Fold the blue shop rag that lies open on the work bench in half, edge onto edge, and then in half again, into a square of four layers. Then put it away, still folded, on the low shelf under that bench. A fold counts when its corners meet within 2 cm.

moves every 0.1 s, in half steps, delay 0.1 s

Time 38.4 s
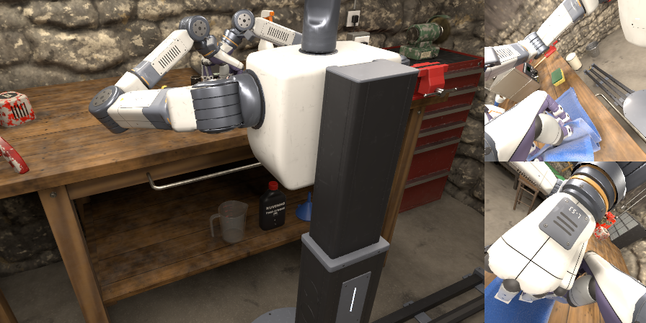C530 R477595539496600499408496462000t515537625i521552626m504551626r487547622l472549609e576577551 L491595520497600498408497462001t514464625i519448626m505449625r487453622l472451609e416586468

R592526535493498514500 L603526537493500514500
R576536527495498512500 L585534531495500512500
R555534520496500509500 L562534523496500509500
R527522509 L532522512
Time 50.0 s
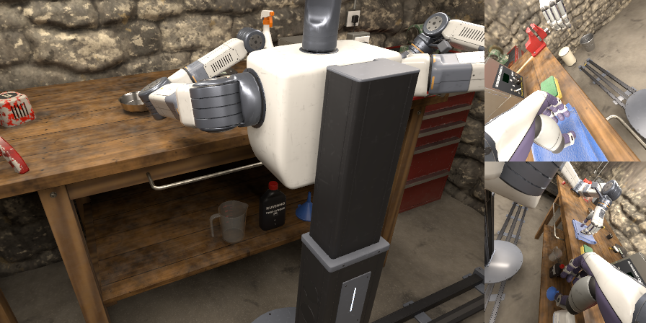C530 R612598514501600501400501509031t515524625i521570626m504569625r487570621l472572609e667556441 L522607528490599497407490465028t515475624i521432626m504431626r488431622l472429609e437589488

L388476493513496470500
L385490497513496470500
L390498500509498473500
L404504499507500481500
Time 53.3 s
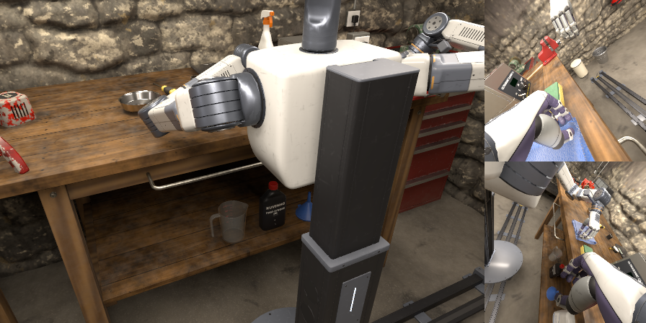C530 R612598514501600501400501509031t515524625i521570626m504569625r487570621l472572609e667556441 L530614530508600503408508461012t515468624i521441626m504440626r488439622l472437609e438600484

Lt500495500i500507500m500506500r500505500l501505500
Lt500495500i500507499m500506500r500505500l501505500
Lt500494500i500507499m500506500r500505500l500505500
Lt500493499m500506499r500505500l500505500
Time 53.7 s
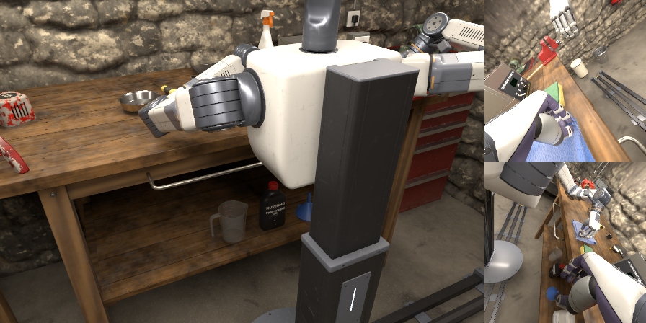C530 R612598514501600501400501509031t515524625i521570626m504569625r487570621l472572609e667556441 L530614530508600503408508461001t515464625i521448626m504448626r488445622l473444609e438600484

Lt500495499i500504499m500502499r500506500l500506500
Lt501486496i499508497m500504498
Lt502479492i498512495m501506496
Lt503474490i498515494m501507496
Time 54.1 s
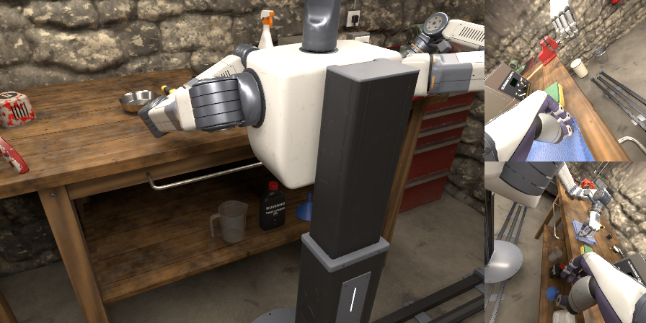C530 R612598514501600501400501509031t515524625i521570626m504569625r487570621l472572609e667556441 L530614530508600503408508461000t515464626i522448626m504450626r488452622l472450609e438600484

hold
hold
Lt502476490
hold
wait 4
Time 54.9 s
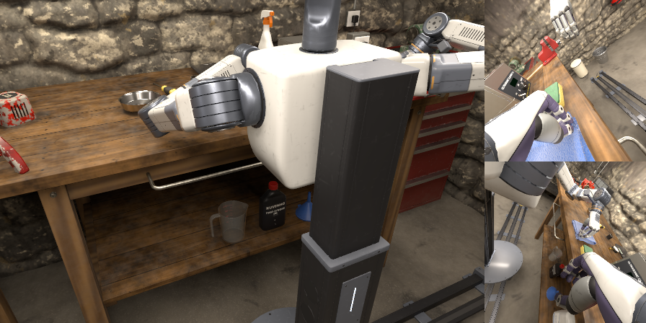C530 R612598514501600501400501509031t515524625i521570626m504569625r487570621l472572609e667556441 L530614530508600503408508462000t515462625i522450626m504451626r488453622l472451609e438600484

L505492503499500504500
L512484505498500507500
L517484508496500509500
L521490509496500509500
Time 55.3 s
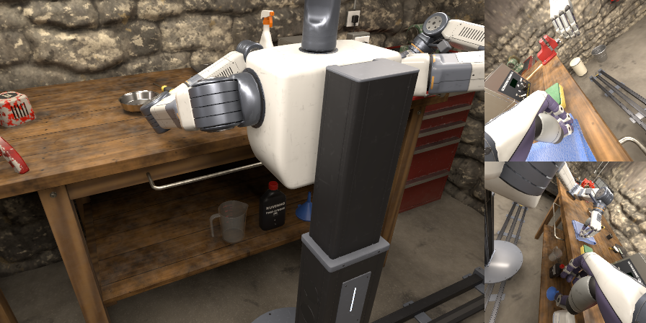C530 R612598514501600501400501509031t515524625i521570626m504569625r487570621l472572609e667556441 L532612531505600502408505461000t515462625i522450626m504451626r488453622l472451609e440598486

L519498509496500509500
L516504506496500507500
L509504504497500505500
hold
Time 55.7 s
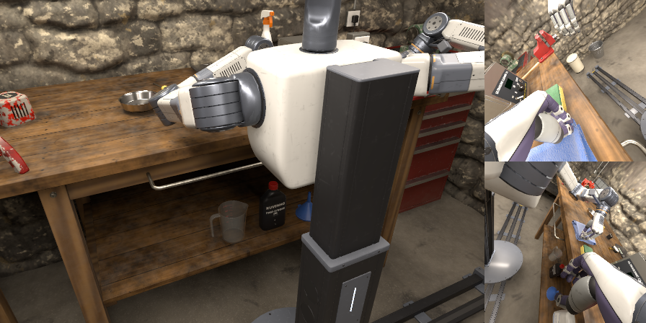C530 R612598514501600501400501509031t515524625i521570626m504569625r487570621l472572609e667556441 L535612532498600499408498461000t515462625i522450626m504451626r488453622l472451609e445595491

hold
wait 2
L502504501499500504500
L505508503496500509500t502476491
L505506503496500509500t501484494i498507497m500501498r499496500l499495500
